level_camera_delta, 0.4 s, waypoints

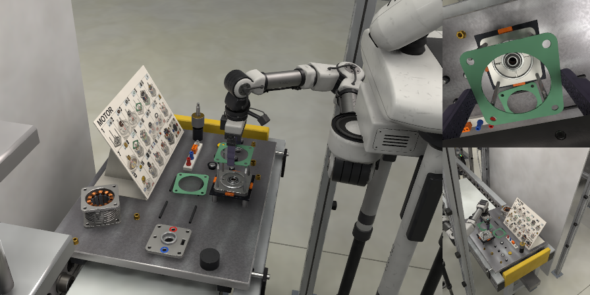R 67 792 1169, 0 100 0, -21 0 -98, 107. Base. Camera 965, 2 56 83, 100 -3 0

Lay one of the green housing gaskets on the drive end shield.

R502510506501500500490
